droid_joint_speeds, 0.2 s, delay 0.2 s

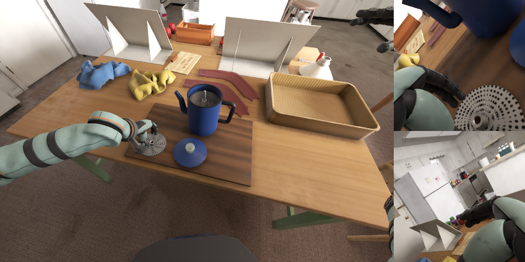R joints 31 54 44 121 -113 88 -134, 452 -326 1174, 27 94 -19, 96 -26 11, 81, tips 13 -10 103, 18 89 104, 3 90 105. L joints 60 58 -54 121 65 -79 73, 509 124 813, 3 -1 -100, -91 42 -3, 44, tips 13 -11 104, 18 -68 105, 3 -67 105. Torso joints 164. Camera 195 -8 1269, 59 -7 -80, -9 -100 2

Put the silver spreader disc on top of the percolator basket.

[0.00, 0.00, 0.00, 0.00, 0.00, 0.00, 0.00, 0.00, 0.000, 0.000, 0.000, 0.000, 0.000, 0.000, 0.000, 0.000, 0.000, -0.02, -0.01, 0.00, -0.01, -0.03, 0.02, -0.01, 0.47, 0.000, -0.015, 0.000, 0.000, 0.015, 0.000, 0.000, 0.013, 0.000, 0.000]
